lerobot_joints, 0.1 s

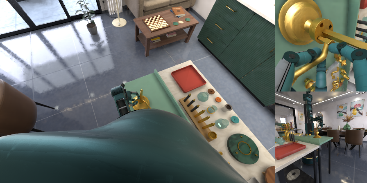R joints -38 6 90 -7 -81 125, 412 125 900, 25 -59 -76, -14 -80 58, 11, tips 0 -9 152, 21 12 153, -7 4 152. Torso joints 825. Base. Camera 91 18 1700, 44 13 -89, 28 -96 0
{"j1.pos": -37.8, "j2.pos": 5.9, "j3.pos": 90.3, "j4.pos": -7.2, "j5.pos": -81.1, "j6.pos": 125.3, "grip.pos": 7, "thumb_x.pos": 0.0, "thumb_y.pos": -8.5, "thumb_z.pos": 152.1, "index_x.pos": 21.5, "index_y.pos": 12.4, "index_z.pos": 153.4, "middle_x.pos": -7.0, "middle_y.pos": 4.1, "middle_z.pos": 152.4, "t1.pos": 825.4, "forward.pos": 0.0, "left.pos": 0.0, "turn_left.pos": 0.0}

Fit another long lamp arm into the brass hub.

{"j1.pos": -37.8, "j2.pos": 6.0, "j3.pos": 90.1, "j4.pos": -7.1, "j5.pos": -80.8, "j6.pos": 125.3, "grip.pos": 0, "thumb_x.pos": 0.0, "thumb_y.pos": -4.4, "thumb_z.pos": 149.9, "index_x.pos": 20.1, "index_y.pos": 11.3, "index_z.pos": 153.0, "middle_x.pos": -4.1, "middle_y.pos": 2.7, "middle_z.pos": 151.3, "t1.pos": 825.5, "forward.pos": 0.0, "left.pos": 0.0, "turn_left.pos": 0.0}
